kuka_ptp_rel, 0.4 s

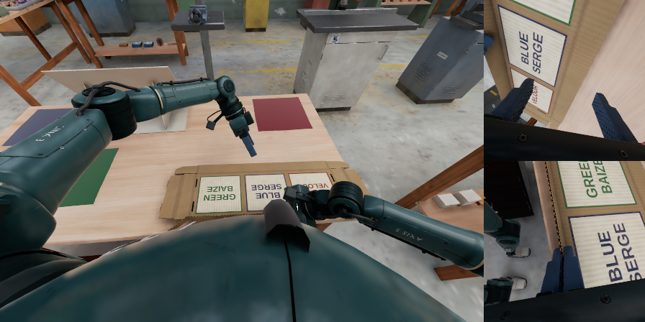R joints 38 47 -75 121 -118 48 -43, 321 -36 51, 5 64 -77, 95 21 24, 2. L joints 76 20 -93 55 120 -75 -44, 525 54 98, -29 -50 -82, 88 20 -43, 80. Torso joints 482. Base. Head 10 52. Camera 103 13 563, 61 11 -79, 17 -98 0

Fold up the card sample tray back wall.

R: PTP_REL {A1 -3.54, A2 1.74, A3 0.22, A4 2.53, A5 -8.71, A6 -4.51, A7 0.76}
R: GRIP(0.0)
